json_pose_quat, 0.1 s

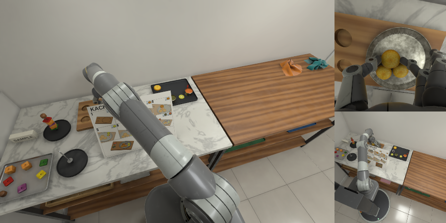R 799 316 69, 19 3 -98, 10 -99 -1, 49, tips 0 -36 176, 30 107 170, 0 36 178, -30 111 168. Base. Camera 14 135 827, 61 -18 -77, -28 -96 0
{"arm": {"position": [0.799, 0.316, 0.069], "rotation": [0.009, -0.994, -0.050, -0.098], "gripper": 0.049, "thumb": [0.000, -0.036, 0.176], "index": [0.030, 0.107, 0.170], "middle": [0.000, 0.036, 0.178], "ring": [-0.030, 0.111, 0.168]}, "base": [0.000, 0.000, 0.000]}

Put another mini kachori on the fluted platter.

{"arm": {"position": [0.799, 0.315, 0.055], "gripper": 0.034, "thumb": [0.000, -0.030, 0.175], "index": [0.030, 0.108, 0.169], "middle": [0.000, 0.028, 0.177], "ring": [-0.030, 0.115, 0.166]}}
